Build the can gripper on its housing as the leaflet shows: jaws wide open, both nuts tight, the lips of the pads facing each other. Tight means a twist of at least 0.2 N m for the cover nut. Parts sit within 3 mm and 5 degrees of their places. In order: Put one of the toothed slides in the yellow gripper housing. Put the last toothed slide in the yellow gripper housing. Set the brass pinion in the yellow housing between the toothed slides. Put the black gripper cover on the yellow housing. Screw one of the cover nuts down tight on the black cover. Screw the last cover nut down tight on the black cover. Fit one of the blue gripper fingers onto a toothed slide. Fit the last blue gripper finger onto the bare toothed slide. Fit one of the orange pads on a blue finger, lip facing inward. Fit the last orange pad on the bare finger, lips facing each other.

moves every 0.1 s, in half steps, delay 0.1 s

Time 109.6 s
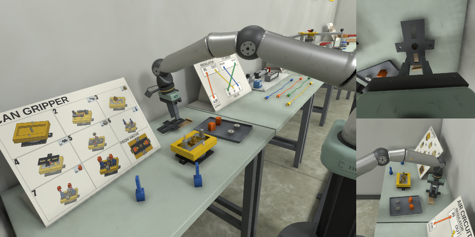C524 R491598470517598505445505584028e555518420

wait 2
R500502498500500500540
R500500500500500500540
R500500500500500500540
R500500500500500500513
hold
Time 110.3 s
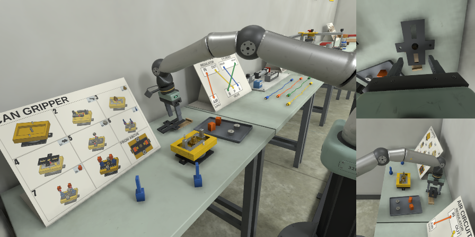C524 R491598469517598505445505584068e555518420

hold
R500504500
R500512500
R500520500
R500524500
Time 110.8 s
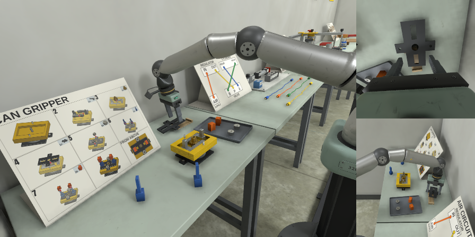C524 R491600469517598505445505583071e555518420

R500522500
R498514500
R498506500
R500502500
hold
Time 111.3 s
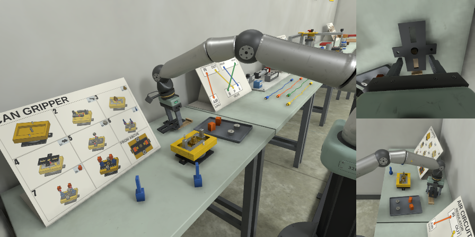C524 R490604469517598505445505584071e554521420

hold
R500500500500500500460
R500500500500500500460
R500500500500500500460
R500500500500500500490
R500498500500500500490
R502486496500498500490
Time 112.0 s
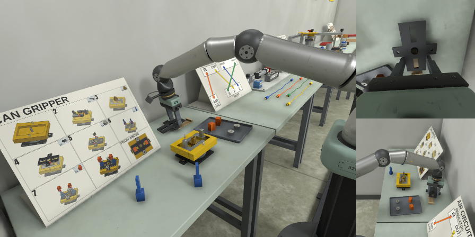C524 R490604469517598505445505583055e554521420

R504470488500498502500e512466498
R513448462498496504500e522430481
R526432435496492506500
R536436405496488508500
R543454389496488508500
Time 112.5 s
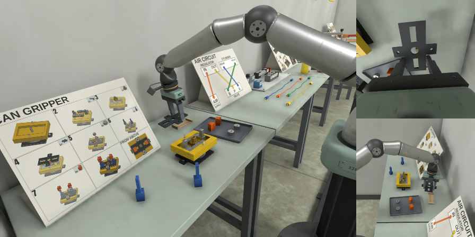C524 R494592458513599504441504580055e559506415

R547468381494486508500
R547476379494486510500
R547486379496486510500
R545494383496486510500e557442459
R536504413496490506500
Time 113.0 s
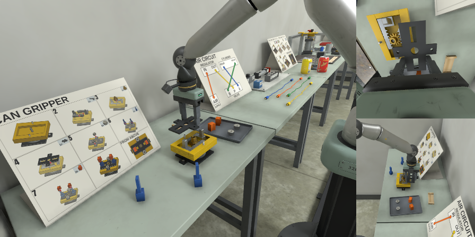C524 R507585425503600502430501571055e575480397

R523508445496494504500
R509506470
hold
hold
R500500502
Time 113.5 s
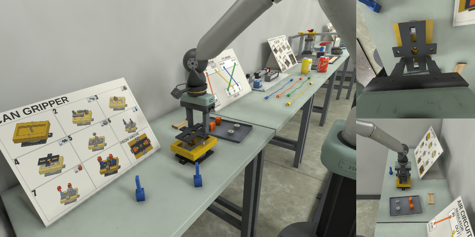C524 R511586414500600500427500569055e582474393

hold
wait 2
R500502500
R498506498
R498512498
R500514500
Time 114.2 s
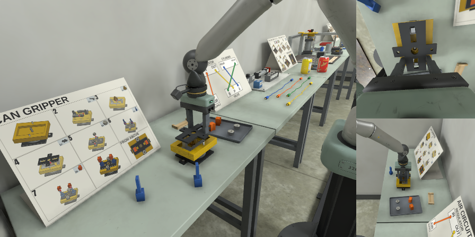C524 R511587414500600500427500569055e581475393

R500516500
R500516500
R500516500
R500514500
R500516500
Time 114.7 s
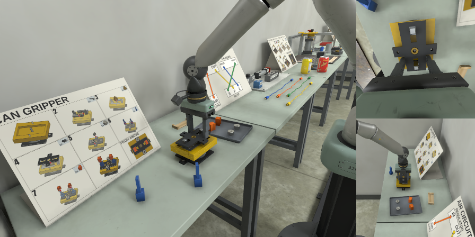C524 R511592414500600500427500569055e579476393

R502516500
R502510500
hold
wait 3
R500502500500500500510
hold
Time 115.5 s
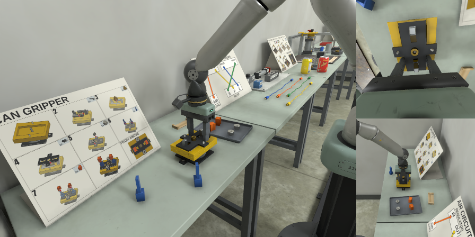C524 R511595414500600500427500569055e578477394

hold
R500500500
R500492500
R500478500
R506464504500486500500
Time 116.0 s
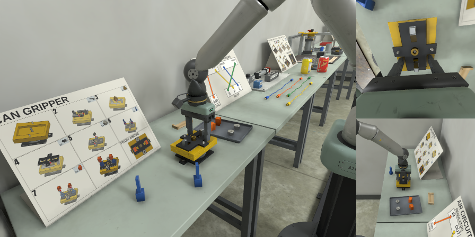C524 R511593414500600500427500569065e578477394

R516450510500464500500
R528452521500442500500
R539468527500420500500
R543484531500406500500
R547492531500402500500e539484535
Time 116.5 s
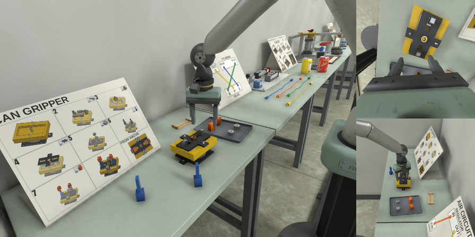C524 R519583419499600500403499523065e587471397

R547500531500402500500e537488535
R547504533500400500500e533490531
R545508531500400500500e529492529
R545512531502402500500e527494529
R547518531502402498500
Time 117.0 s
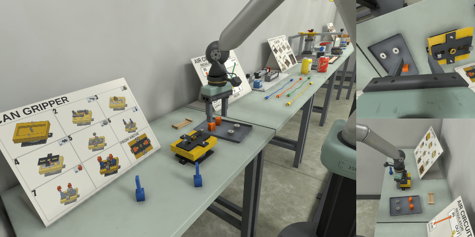C524 R532584428499600500425499434065e597467405

R547524531500402498500
R545538531500404500500
R543554531500406500500
R533560523500424500500
R522554515500454500500
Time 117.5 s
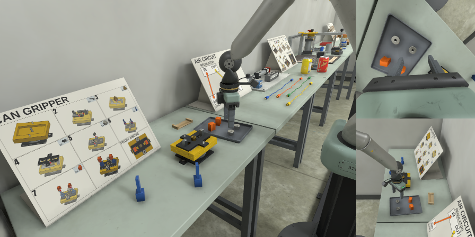C524 R544594437500600500507500400065e602468415

R512536506500476500500
R504516502
hold
hold
hold
hold
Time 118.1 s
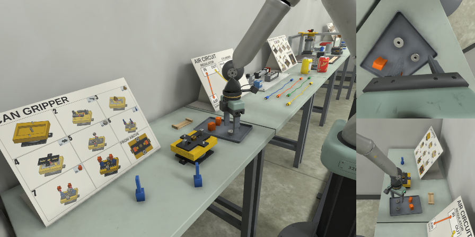C524 R546601438500600500523500403065e600471420

R500506502500500500474
R500516502
R500522500
R502522500
R502516500
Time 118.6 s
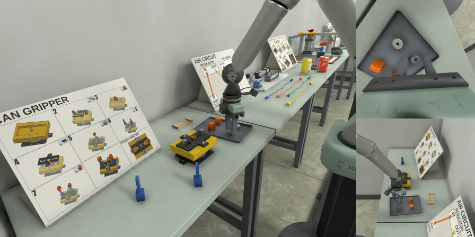C524 R546604438500600499523500403039e598473421

R500510500
hold
hold
hold
R500500500502500500460
hold
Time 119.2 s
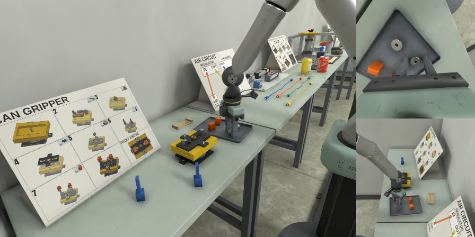C524 R546606438500600500523500403039e596474422

hold
hold
R500494500500498500500
R498482498500494500500e514494502
R490464490500476500500
R482448480498446498500
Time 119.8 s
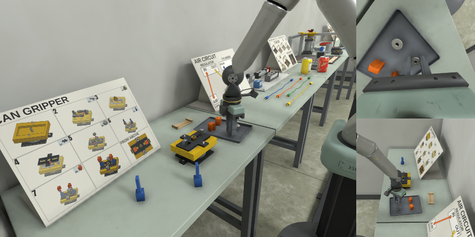C524 R546605438500600500525501403023e598473422

R473448469500420500500
R467458465500406500500
R467470461500400500500
R467478461500398500500
R465482463500400500500e497512522
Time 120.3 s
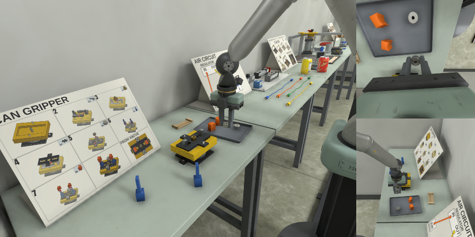C524 R539593429500600500585500447023e603470421

R465484461500400500500
R465486461498400500500
R465488461500398500500
R465492463500398500500
R467492461500398500500e481528532
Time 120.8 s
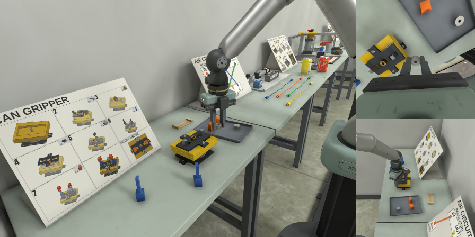C524 R529588419500600500591500541023e600474426

R467494461498400502500
R467496461498400502500
R465498461500398500500
R465502461500400500500
R471506467500414500500
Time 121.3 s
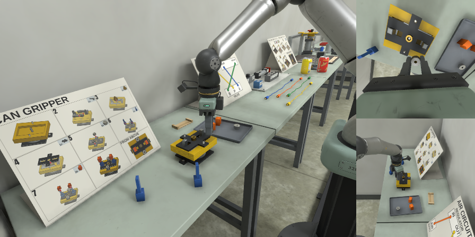C524 R519587408500600500517500599023e594483434

R481508478500438502500
R488508486500464502500
R494504494500484500500
hold
hold
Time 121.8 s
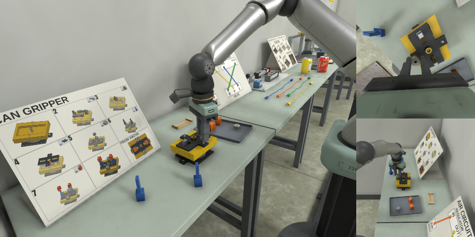C524 R514588402500600500466500594023e588489437

hold
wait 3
R502506500
R502510500
R500510500e496508506
R500510500e496508506
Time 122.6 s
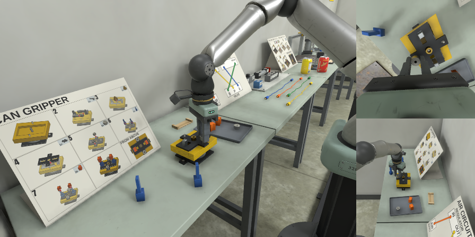C524 R515590402500600500466500594023e587490438

R500510500e496506504
R500508500
R500504500
hold
hold
R500504500500550500500
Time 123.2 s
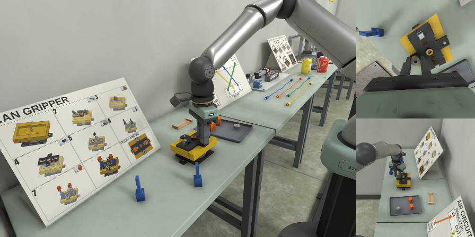C524 R515591402500600500466500594023e587491438

R500504500500600500500
R500504500500616500500
R500504500500616500500
R500504500500618500500e497478460
R500504500500618500500
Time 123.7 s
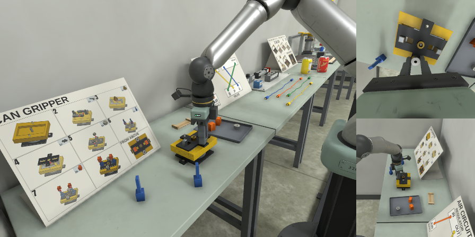C524 R515591402499600500545500589023e586484429

R500504500498616500500
R500504500498616500500
R500504500500618498500
R500504500500618498500
R500504500500616500500e495488466
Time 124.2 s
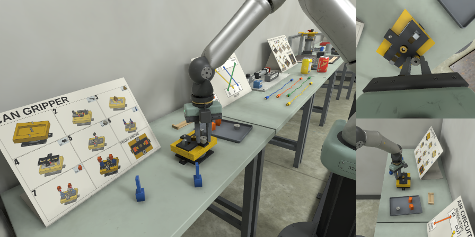C524 R515591402500600500600500498023e586478418

R500504500500616500500
R500504500500618500500
R500504500500618500500
R500504500500618500500
R500504500500618500500
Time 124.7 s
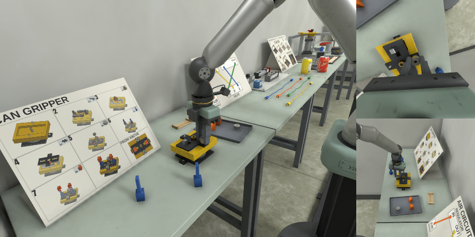C524 R515591402500600500552500415023e585475407

R500504500498618500500e495496472
R500504500498616500500
R500504500500616500500
R500504500500618500500
R500504500498618500500
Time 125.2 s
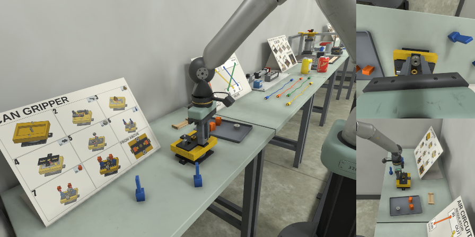C524 R515591402500600500437500422023e583474397

R500504500500616500500e495502472
R500502500500616500500
R500502500498618500500
R500500500500618500500
R500500500500616500500
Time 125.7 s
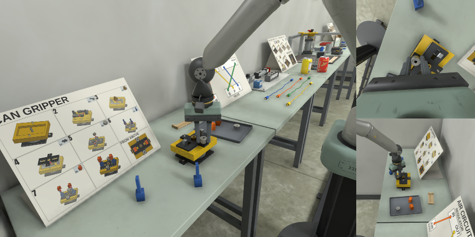C524 R515591402500600500403500523023e582474388

R500498500500616500500
R500496500500616500500e497502470
R500496500500616500500
R500494500500608500500
R500494500500566500500
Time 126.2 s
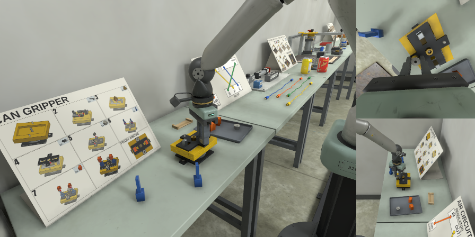C524 R515591402500600500478500598023e580475379

hold
R500494500500502500500
hold
R500494500500500500510
hold
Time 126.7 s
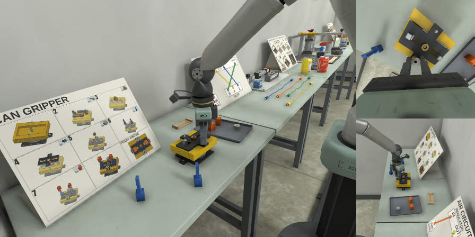C524 R515591402500600500507500600023e580475376

hold
hold
R500502500500492500500
R500502500500450500500
R502502500500406500500
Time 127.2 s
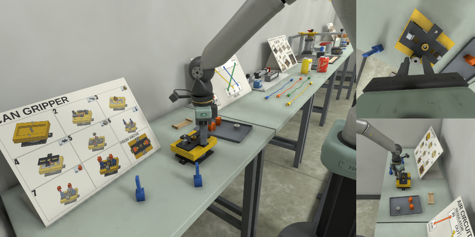C524 R514591402499600500505500600033e580475376

R502500500500388500500e507494540
R500500500500386500500
R500500502500386500500
R500500500500384500500
R500500500500384500500
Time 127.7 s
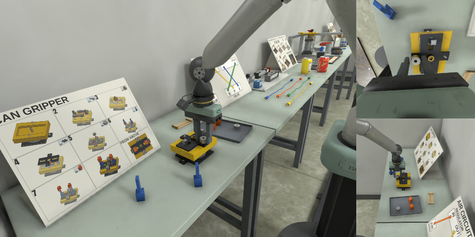C524 R515591402500600500418500557033e582474385

R500500500500384500500
R500500500500386500500e505500538
R500502500500386500500
R500500500500384500500
R500500498500384500500
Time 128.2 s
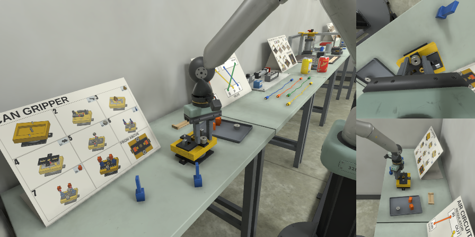C524 R515591403499600500413499451033e583473395

R500500500500384500500
R500502500500386500500e503504538
R500502500500386500500
R500500502500384500500
R500500500500384500500
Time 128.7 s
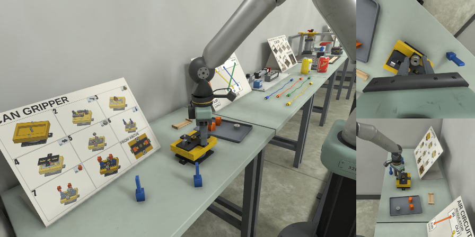C524 R515591402500600500506500400033e584474404

R500500500500384500500
R500502500500386500500e503510540
R500500500502386500500
R500500500500384500500
R500500498500384500500e505516544
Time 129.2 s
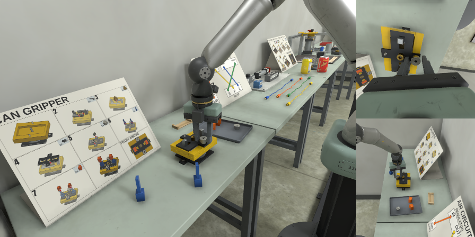C524 R515591403500600500592500462033e585477414

R500502502500386502500
R500502500500386500500
R500500500500384500500
R500500500500384500500
R502502500500386500500e503528546
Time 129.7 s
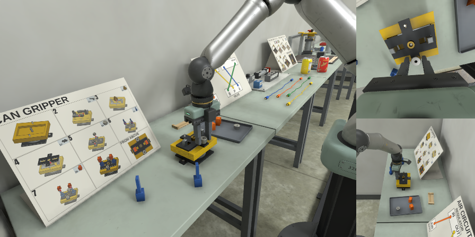C524 R514591402500600500574500567033e586482425

R500502500500386500500
R500500502500386500500
R498500500500392500500
R500500500500434500500
R500500500500478500500
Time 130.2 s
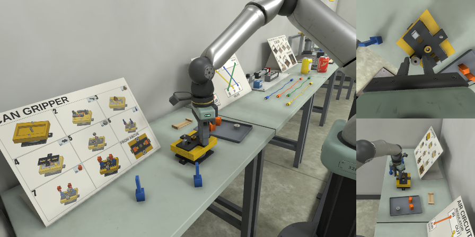C524 R515591402500600500475500597033e587490437

R500500498
hold
R500500500500502500467
hold
R500500500
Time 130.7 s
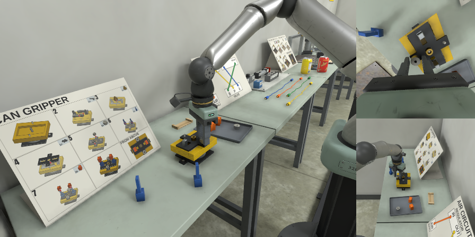C524 R515591402500600500466500594023e587490437

hold
R500500500500508500500
R500500500498550500500
R500500500498592500500e501478472
R500500500500610500500
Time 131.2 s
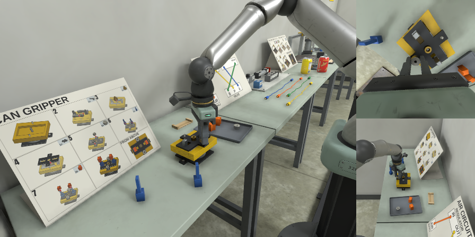C524 R515591402500600500493500600023e587489436

R500500500500616500500
R500500500500616500500e497474460
R500500500500616500500
R500500500500616500500
R500500500500614500500
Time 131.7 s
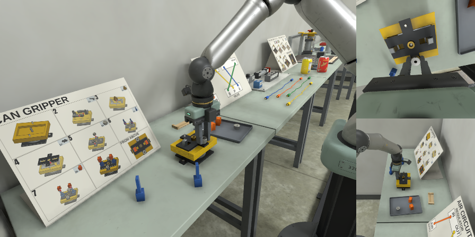C524 R515591402500600500586500551023e586481425

R500500500500614500500
R500500500500616500500e497488464
R500500500500616500500
R500500500500616500500
R500500500500614500500
